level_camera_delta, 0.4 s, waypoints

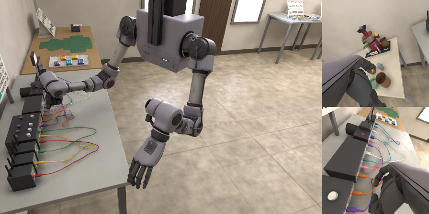R -590 777 1041, -20 93 -30, -6 30 95, 7, tips 15 31 109, 22 62 110, 5 43 74, -11 40 66, -27 38 59. L -22 635 514, 0 100 0, 63 0 78, 96, tips 15 12 123, 26 -106 124, 5 -106 125, -16 -106 122, -40 -102 103. Base. Camera 897, 4 57 82, 100 -6 0

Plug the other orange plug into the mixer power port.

R502497504500499502503t500497500i500503500m500500499r500500500l500501500 L500500500t500500500i500500500m500500500l500500500 B500500500
